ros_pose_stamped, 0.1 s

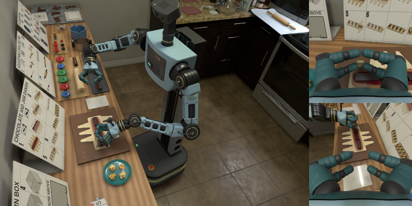R 459 -128 166, 31 81 -50, 93 -36 0, 29, tips 19 -23 109, 19 23 109, -19 23 109, -19 -23 109. L 563 176 81, 94 -16 -30, -17 -99 -1, 1, tips 19 10 107, 19 -7 105, -19 -13 109, -19 13 109. Base. Camera 759 940 1076, -42 -59 -69, -86 51 8
right_pose: {position: {x: 0.4587, y: -0.1284, z: 0.1660}, orientation: {x: -0.715, y: -0.491, z: -0.410, w: 0.283}}
right_gripper: {position: 0.0290}
right_thumb: {thumb_x: 0.0186, thumb_y: -0.0226, thumb_z: 0.1091}
right_index: {index_x: 0.0186, index_y: 0.0226, index_z: 0.1090}
right_middle: {middle_x: -0.0186, middle_y: 0.0225, middle_z: 0.1093}
right_ring: {ring_x: -0.0186, ring_y: -0.0231, ring_z: 0.1093}
left_pose: {position: {x: 0.5628, y: 0.1756, z: 0.0808}, orientation: {x: 0.803, y: -0.069, z: 0.590, w: 0.046}}
left_gripper: {position: 0.0007}
left_thumb: {thumb_x: 0.0186, thumb_y: 0.0098, thumb_z: 0.1066}
left_index: {index_x: 0.0186, index_y: -0.0071, index_z: 0.1053}
left_middle: {middle_x: -0.0186, middle_y: -0.0134, middle_z: 0.1086}
left_ring: {ring_x: -0.0186, ring_y: 0.0131, ring_z: 0.1085}
base: {forward: 0.0000, left: 0.0000, turn_left: 0.000}

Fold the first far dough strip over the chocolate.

right_pose: {position: {x: 0.4588, y: -0.1284, z: 0.1659}, orientation: {x: -0.715, y: -0.491, z: -0.410, w: 0.283}}
right_gripper: {position: 0.0291}
right_thumb: {thumb_x: 0.0186, thumb_y: -0.0222, thumb_z: 0.1091}
right_index: {index_x: 0.0186, index_y: 0.0227, index_z: 0.1089}
right_middle: {middle_x: -0.0186, middle_y: 0.0233, middle_z: 0.1087}
right_ring: {ring_x: -0.0186, ring_y: -0.0237, ring_z: 0.1087}
left_pose: {position: {x: 0.5603, y: 0.1754, z: 0.0762}, orientation: {x: 0.804, y: -0.069, z: 0.589, w: 0.046}}
left_gripper: {position: 0.0111}
left_thumb: {thumb_x: 0.0186, thumb_y: 0.0158, thumb_z: 0.1086}
left_index: {index_x: 0.0186, index_y: -0.0151, index_z: 0.1084}
left_middle: {middle_x: -0.0186, middle_y: -0.0154, middle_z: 0.1086}
left_ring: {ring_x: -0.0186, ring_y: 0.0152, ring_z: 0.1085}
base: {forward: -0.0001, left: 0.0000, turn_left: 0.000}
